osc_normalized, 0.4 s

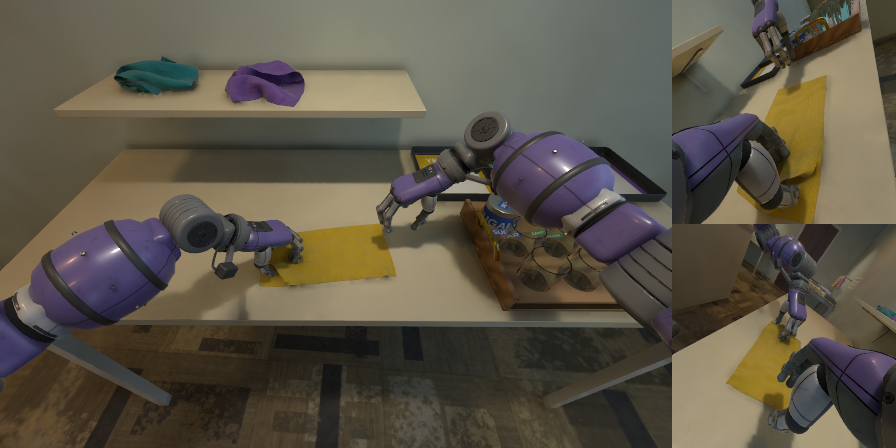R 577 -137 878, 0 9 -100, -4 100 9, 40, tips 14 19 124, 23 74 125, 6 75 125, -10 40 66. L 520 114 815, 3 -4 -100, -66 75 -5, 39, tips 15 -21 123, 23 -75 124, 6 -76 124, -10 -40 63. Base. Head 0 46. Camera 173 0 1294, 70 0 -72, 0 -100 0

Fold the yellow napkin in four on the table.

[0.000, 0.000, 0.000, 0.000, 0.000, 0.000, 0.15, 0.000, 0.000, 0.000, 0.000, 0.000, 0.000, 0.000, 0.000, 0.000, 0.000, 0.000, 0.000, 0.000, 0.000, 0.097, 0.003, -0.012, -0.014, 0.23, -0.001, 0.018, 0.004, -0.002, 0.006, 0.002, 0.000, 0.010, 0.002, 0.000, -0.003, 0.002, 0.000, 0.000, 0.000, 0.000, 0.000]
